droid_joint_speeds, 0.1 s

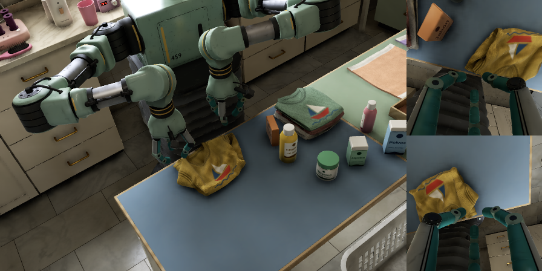R joints 101 46 -90 122 -117 113 -12, 410 -195 935, 1 0 -100, -62 -79 -1, 36, tips 0 -26 146, 23 13 146, -22 13 146. L joints 104 13 -91 119 -110 104 37, 353 -5 934, 0 0 -100, 81 -58 0, 36, tips 0 26 147, 22 -13 146, -23 -13 147. Torso joints 276. Base. Camera 1143 -354 1704, -68 23 -70, 43 89 -12

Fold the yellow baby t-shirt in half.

[-0.04, 0.09, 0.00, 0.16, -0.05, -0.17, -0.23, 0.74, 0.000, 0.000, 0.000, 0.000, 0.000, 0.000, 0.000, 0.000, 0.000, 0.00, -0.12, -0.05, 0.05, -0.09, -0.03, -0.03, 0.75, 0.000, 0.000, 0.000, 0.000, 0.000, 0.000, 0.000, 0.000, 0.000, 0.000, 0.000, 0.000, 0.00]
